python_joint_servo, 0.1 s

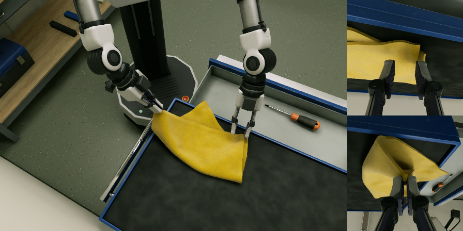R joints 135 -9 89 57 -37 -94, 666 -84 1068, 28 45 -85, -84 54 0, 3. L joints 117 -4 64 40 -28 -60, 792 144 1011, 47 -30 -83, 54 84 0, 28. Torso joints 700. Camera 1087 -117 1766, -47 9 -88, 28 96 -5
right.servo_j([2.357, -0.163, 1.558, 0.995, -0.646, -1.647])
right.gripper.move(0.003)
left.servo_j([2.051, -0.071, 1.121, 0.697, -0.487, -1.049])
left.gripper.move(0.028)
torso.move(0.700)

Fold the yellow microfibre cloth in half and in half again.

right.servo_j([2.356, -0.165, 1.554, 0.994, -0.647, -1.642])
right.gripper.move(0.000)
left.servo_j([2.056, -0.093, 1.149, 0.730, -0.467, -1.066])
